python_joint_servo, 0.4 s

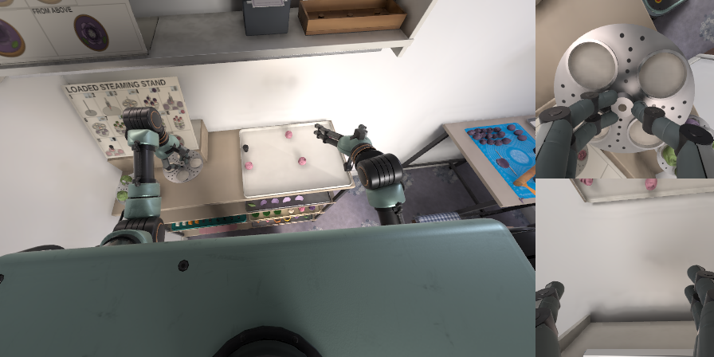R joints -18 19 140 3 -56 -73, 500 -268 1199, 91 0 -42, 0 100 0, 126, tips 0 -75 146, 12 74 147, -12 74 147. L joints 19 14 95 15 -113 -31, 503 317 1044, 0 0 -100, -84 54 0, 13, tips 0 15 144, 12 -15 146, -12 -14 146. Torso joints 918. Base. Camera 115 -2 1658, 43 -3 -90, -7 -100 0
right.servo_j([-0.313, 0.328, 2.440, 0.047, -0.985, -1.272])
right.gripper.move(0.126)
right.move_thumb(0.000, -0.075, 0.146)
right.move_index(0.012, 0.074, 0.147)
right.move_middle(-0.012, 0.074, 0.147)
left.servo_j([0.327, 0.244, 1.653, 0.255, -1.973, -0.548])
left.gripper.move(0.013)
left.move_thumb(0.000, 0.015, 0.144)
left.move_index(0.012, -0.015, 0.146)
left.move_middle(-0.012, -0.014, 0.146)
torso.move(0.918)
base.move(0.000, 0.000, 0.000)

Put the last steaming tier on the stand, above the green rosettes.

right.servo_j([-0.314, 0.344, 2.437, 0.051, -0.980, -1.258])
left.servo_j([0.330, 0.238, 1.653, 0.246, -1.977, -0.549])
left.gripper.move(0.000)
left.move_thumb(0.000, -0.003, 0.136)
left.move_index(0.012, 0.003, 0.138)
left.move_middle(-0.012, 0.001, 0.139)
base.move(-0.018, 0.040, 0.154)
